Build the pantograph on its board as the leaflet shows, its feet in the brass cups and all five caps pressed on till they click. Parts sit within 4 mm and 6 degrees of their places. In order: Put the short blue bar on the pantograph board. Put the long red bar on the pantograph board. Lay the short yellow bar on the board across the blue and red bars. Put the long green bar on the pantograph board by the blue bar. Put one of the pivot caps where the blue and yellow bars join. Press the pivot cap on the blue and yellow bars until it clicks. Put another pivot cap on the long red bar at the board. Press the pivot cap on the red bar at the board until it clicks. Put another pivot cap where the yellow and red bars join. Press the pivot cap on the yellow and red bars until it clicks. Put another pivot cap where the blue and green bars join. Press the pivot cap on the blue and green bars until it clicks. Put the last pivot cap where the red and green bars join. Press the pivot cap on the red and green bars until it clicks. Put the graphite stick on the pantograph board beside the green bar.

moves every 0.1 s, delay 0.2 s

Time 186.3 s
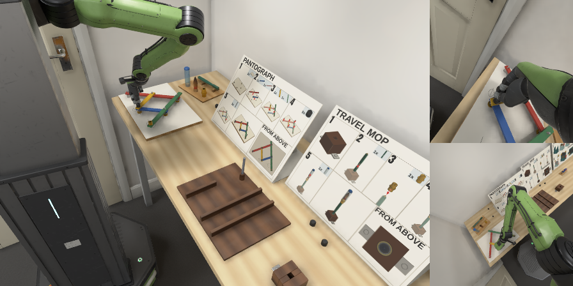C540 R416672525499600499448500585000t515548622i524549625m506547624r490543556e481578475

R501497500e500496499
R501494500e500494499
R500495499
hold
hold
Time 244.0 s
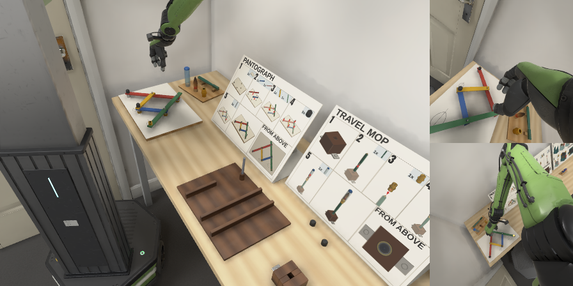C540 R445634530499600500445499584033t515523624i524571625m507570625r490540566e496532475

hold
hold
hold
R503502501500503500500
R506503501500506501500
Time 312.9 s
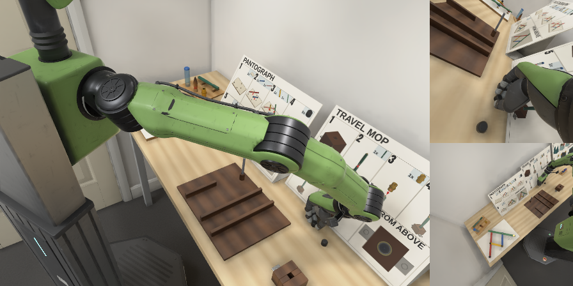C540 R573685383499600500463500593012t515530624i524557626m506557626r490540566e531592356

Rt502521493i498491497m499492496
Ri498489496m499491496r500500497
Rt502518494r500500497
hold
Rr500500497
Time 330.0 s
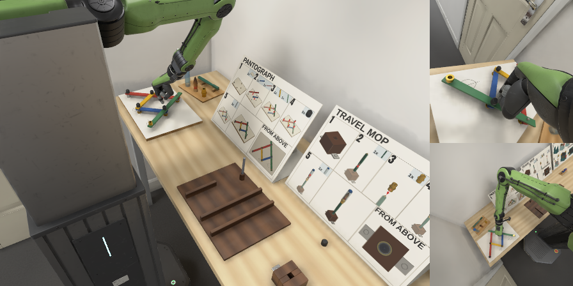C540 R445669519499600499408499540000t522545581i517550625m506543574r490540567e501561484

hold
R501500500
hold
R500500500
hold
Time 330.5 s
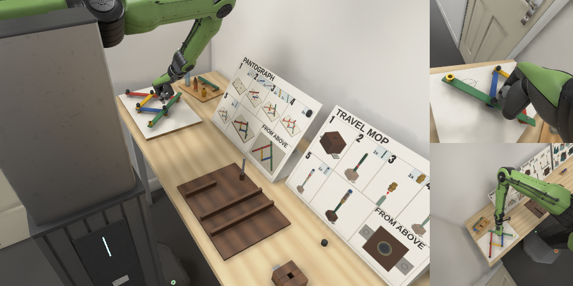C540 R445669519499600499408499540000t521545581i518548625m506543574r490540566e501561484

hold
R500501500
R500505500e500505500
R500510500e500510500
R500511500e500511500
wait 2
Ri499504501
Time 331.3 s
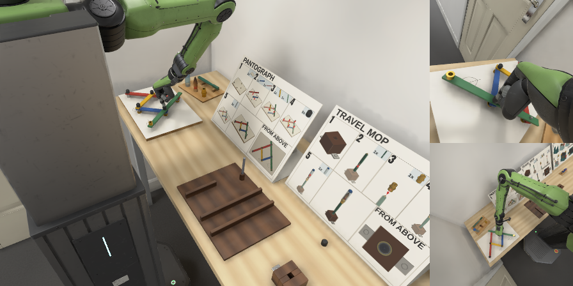C540 R445672519499600499408499540000t521544580i518545624m506543574r490540566e501565484

R502503500
hold
Ri499504501
hold
R503503500i499505502
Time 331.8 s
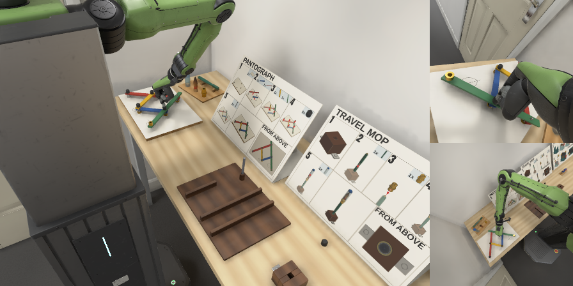C540 R445672519499600499408499540000t521544580i518544623m506543574r490540566e501565484

R504503500
R505504499i499506502
R506505499i498507502
R506506499i498508502
R506506499
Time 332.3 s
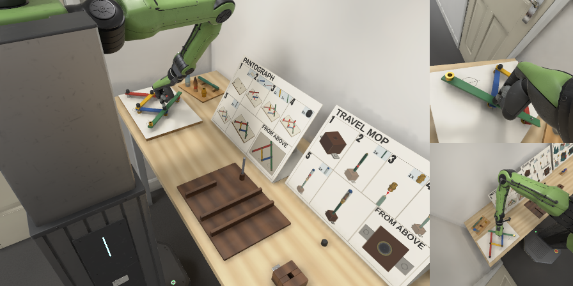C540 R445672519498600499408499540000t521544580i518545624m506543574r490540566e501565484

R506506499
hold
Ri498508503
hold
Ri498509503
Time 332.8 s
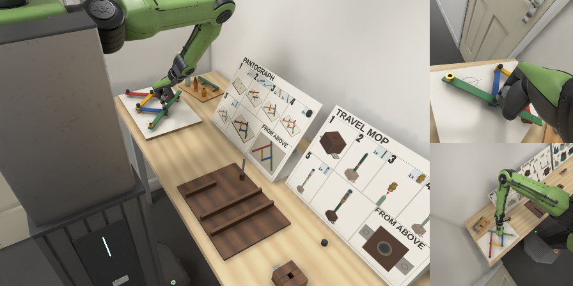C540 R445672519498600499408499540000t521544580i518545624m506543574r490540566e501565484

R506505500i498510503
R505505500
R503504501i498511503
R502503502
hold
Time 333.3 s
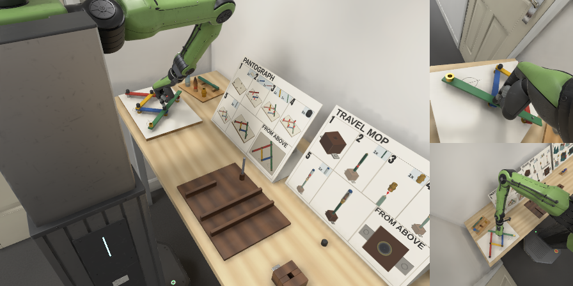C540 R445672519498600499408499540000t521544580i518546624m506543574r490540566e501565484

R502503500i498512503
hold
hold
R501501500
R501496500i497513503e501494499
R502490500e501489498
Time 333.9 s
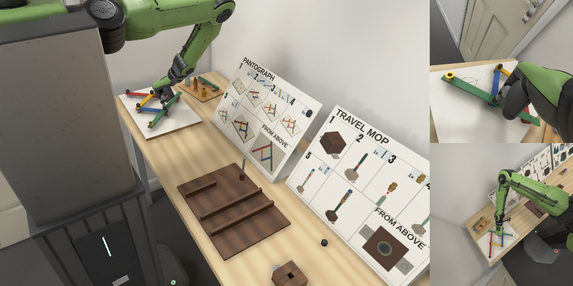C540 R445672519499600499408499540000t521544580i518545624m506543574r490540566e501565485

R501488499i499503501e501488499
Ri501497499
Ri501495499
hold
hold
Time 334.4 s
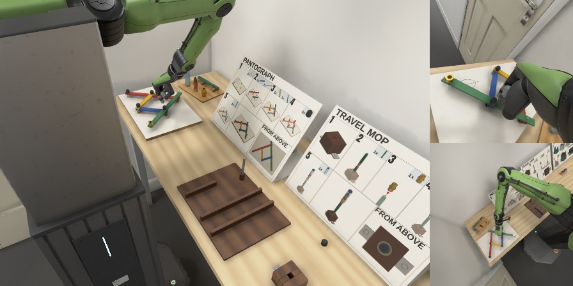C540 R445668519499600499408499540000t521544580i517551625m506543574r490540566e501561484

Ri500499500
hold
Rt499500507i499508502m500500504
Rt498491529i500525505m499505522
Rt495467542i502544503m498527543
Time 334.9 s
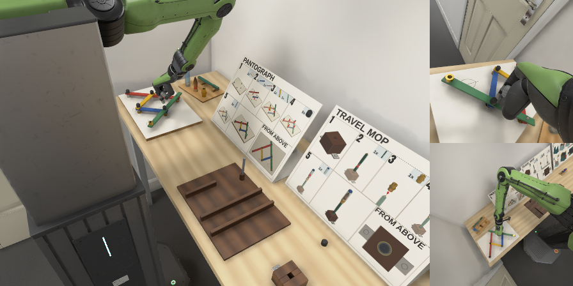C540 R445668519499600499408499540000t521544581i517548625m506543574r490540566e501561484

Rt495449532i506547498m500552543
Rt497457513m501550525
Ri504516496m502535506
Rt500490498i502506498m501516500
Rt499494499
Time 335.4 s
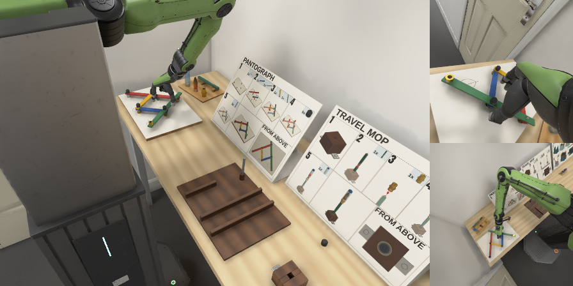C540 R445668519499600499408499540088t516495625i522602626m506595626r490540566e501561484

Rm500503500
hold
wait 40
Rt500508502i500497501m500497500
Ri500495501m500495500
Ri500496500
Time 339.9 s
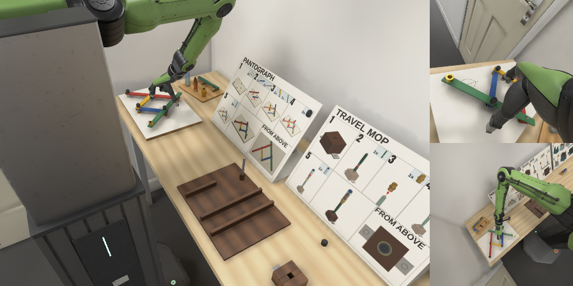C540 R445668519499600499408499540096t515489623i523603625m506606626r490540566e501561484

Ri500499499m500496500
Rm500496500
Ri501504498
Rt500502500i501507498m500499500
Rt501510501i500503499m500496500r500501498
Rt500499500i500503499m501500500r501500500
Ri500502499m500501500
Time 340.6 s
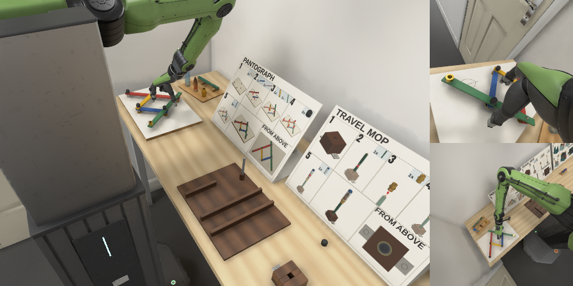C540 R445668519499600499408499540086t515497625i523597627m506598625r490540566e501561484

Rt500498499i501501498m500499500r500500501
Rt500509499i501497498m500490500
R500500499
Rt500503500i500494499m500495500
Rt500502500i500496500m500498500
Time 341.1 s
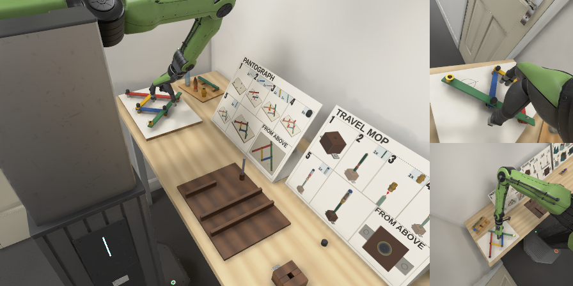C540 R445668519499600499408499540075t515502625i524593626m506591626r490540566e501561484

Rt500505500i500499500m500498499
Rt500511500i500498500m500495499r500500498
Rt500499500i500499500m499500500r500499500
Rt500501500i500497500m500497501r500500501
Rt500503500i500490500m500495501r500500501
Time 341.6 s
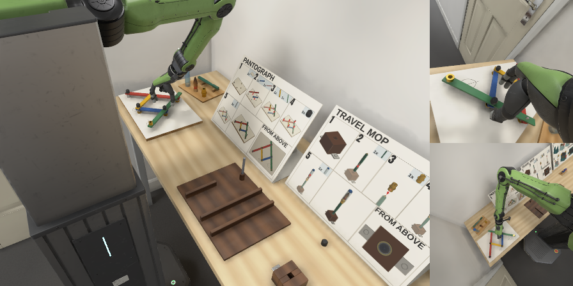C540 R446668519499600499408499540060t515511624i524588625m506585625r490540565e501561484

Rt500504500i500490500m500495500
Rt500504500i500495500m500495500
Rt500504500i500497500m500495500
hold
Rt500506499i500495499m500497499r500500499
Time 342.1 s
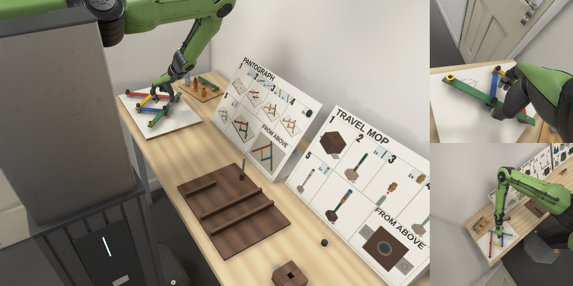C540 R446668519499600499408499540050t515513625i524578626m506579626r490540566e501561484

Rt500501500i500499500m500500499
Rt500502500i500497500m500496500
Rt500504500i500496500
Ri500495500m500496500r500500501
Rt500504500i500496500m500495500
Rt500504500
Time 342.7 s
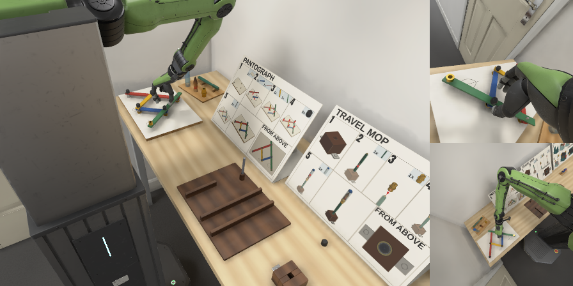C540 R446668519499600499408499540037t515520624i524572625m506573625r490540566e501561484

Rm500499500
Rt501511498i499494499m500495499r500500497
Rt500502500i500499500m500498500r500500499
Rt500498500i500501500m500501500
Rt499495501r500500501
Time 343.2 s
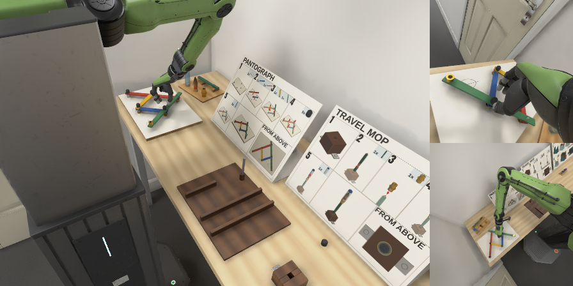C540 R446668519499600499408499540023t516529623i523566625m506567625r490540565e501561484

Rr500500501
hold
hold
R500502500
R500508500e500508500
R500515500e500515500
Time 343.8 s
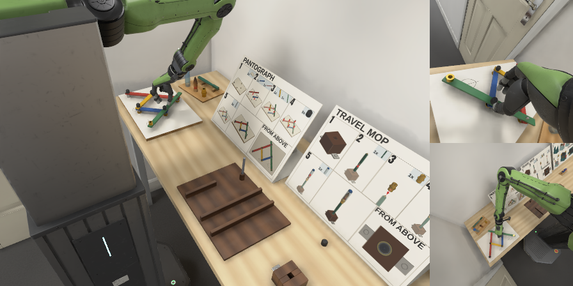C540 R446669519499600499408499540030t515524624i524568625m506569625r490540566e501561484

R500517500e500517500
R500513500e500513500
hold
hold
hold
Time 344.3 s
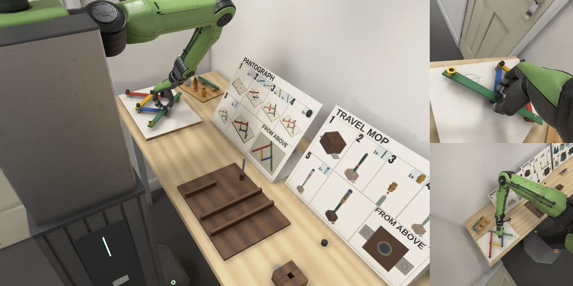C540 R446675519499600499408499540030t515524624i524568625m506569625r490540566e501568484

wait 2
Rt500505500i500496500m500496500
hold
Rt500505500i500496500m500496500
Rt500504500i500496500m500496500
Rt500504500i500496500m500496500
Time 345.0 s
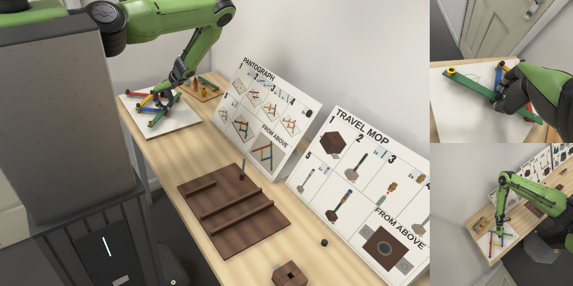C540 R446675519499600499408499540022t515529624i524565625m506566625r490540566e501568484

Rt500504500i500496500m500496500
Rt500504500i500496500m500496500
Rt500504500i500496500m500496500
Rt500499500i500501500m500498500
Rt500505498i499498499m500499499
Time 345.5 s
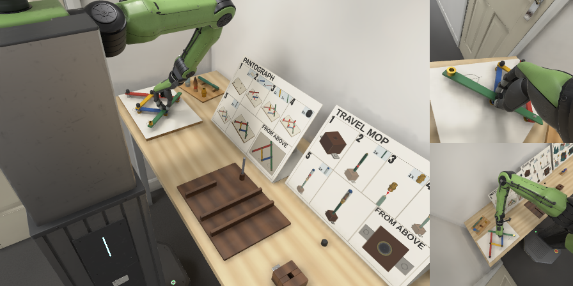C540 R446675519499600499408499540012t515533625i524560626m506560626r490540566e501568484

Rt501510496i499496498m500497498r500500497
Rt501514495i499494498m500495497
Rt501512496i499494498r500500497
Rr500500497
Rt501511497
Rr500500497
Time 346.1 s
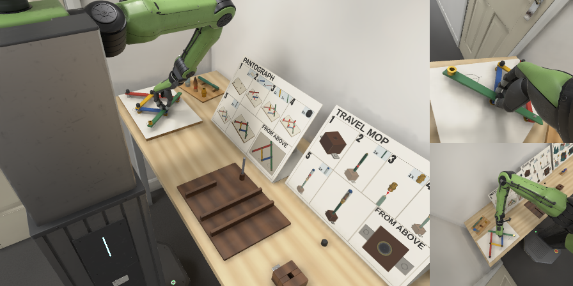C540 R446675519499600499408499540009t515535624i524559625m506560625r490540562e501568484

hold
Rr500501497
R499499500
R499498500
R500498500r500501498
hold
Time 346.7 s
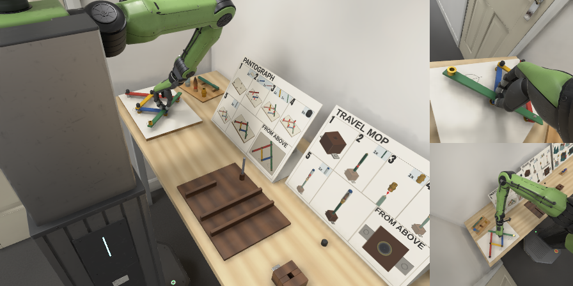C540 R446675519499600499408499540009t515535624i524559625m506560625r490541558e501567484

hold
hold
R500500500
R500501500
hold
R499501500
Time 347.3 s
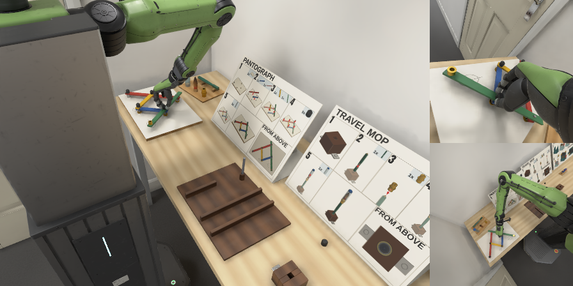C540 R446675519499600499408499540009t515535624i524559625m506560625r490542556e501567484

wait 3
Rt501507498i500497499m500497499r500501500
Rt500501500i500499500m500499500r500501500
Rt500499500i500501500m500501500r500499500
Rt500498500i500503500m500503500r500499500
Rt500497500i500504500m500504500
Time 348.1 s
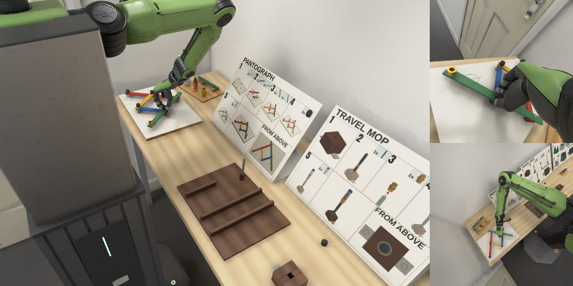C540 R446675519499600499408499540012t515533624i524560625m506560625r490542556e501568484

Rt500494500i500506500m500506500r500500502
Rt500491500i500508500m500507500r500499505
Rt500493500m500506500r500498506
Rr500499506
Rr500500505
